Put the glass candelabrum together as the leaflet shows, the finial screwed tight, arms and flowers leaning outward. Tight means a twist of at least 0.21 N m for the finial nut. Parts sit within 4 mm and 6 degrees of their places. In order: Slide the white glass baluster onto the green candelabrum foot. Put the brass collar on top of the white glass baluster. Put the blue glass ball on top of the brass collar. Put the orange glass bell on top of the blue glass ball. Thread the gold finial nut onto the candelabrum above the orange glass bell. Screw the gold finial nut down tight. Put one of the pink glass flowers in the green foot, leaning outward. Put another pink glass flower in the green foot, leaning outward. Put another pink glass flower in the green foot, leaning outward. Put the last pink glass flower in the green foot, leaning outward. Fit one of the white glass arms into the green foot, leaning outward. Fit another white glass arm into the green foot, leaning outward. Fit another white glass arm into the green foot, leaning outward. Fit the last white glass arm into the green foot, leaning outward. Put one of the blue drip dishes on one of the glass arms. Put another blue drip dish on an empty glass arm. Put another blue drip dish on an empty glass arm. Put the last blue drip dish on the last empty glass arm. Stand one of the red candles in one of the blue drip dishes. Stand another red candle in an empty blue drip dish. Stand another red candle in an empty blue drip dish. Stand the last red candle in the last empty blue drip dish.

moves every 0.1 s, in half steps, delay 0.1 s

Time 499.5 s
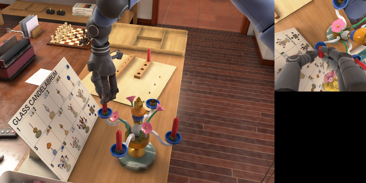C537 R477654450502600499559498419005t500484677i515510678m485513678e555533522

Rt500499500i500501500m500501500
Rt500497500i500503500m500503500
Rt500496500i500504500m500504500
hold
Rt500499500i500504500
Rt500501500i500504500
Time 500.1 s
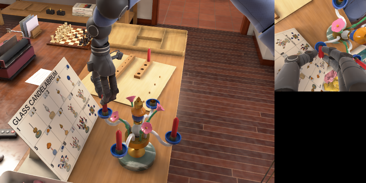C537 R477654450502600499558498419013t500480677i515514678m485517678e554533522

R503492499t500498500i500506500m500503500
R503478499
R503460499
R504438502
R507428510
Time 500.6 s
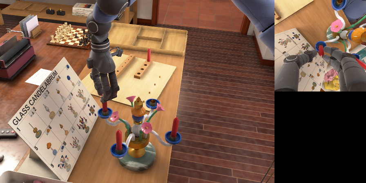C537 R477650450502600499558498419020t500478677i515520678m485520679e556531522

R519442549
R533466590
R540492615
R540508620502500501500e550542587
R541518616
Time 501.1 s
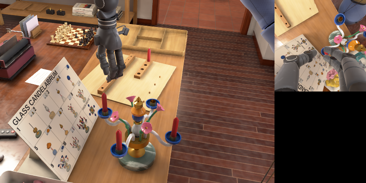C537 R482638467502600498558497419020t500478677i515520678m485521679e569530535

R542522614
R539522606e554522556
R536520598e561474521
R537520601e569438494
R539520611e568458505
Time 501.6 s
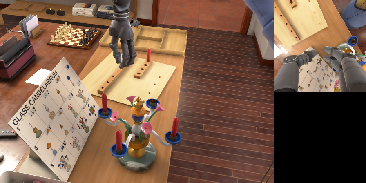C537 R492644498501600498558497419020t500478677i515520678m485521679e586537553

R541522618e562498528
R542526620502500501500e558514537
R540526620
R540524615
R541522611
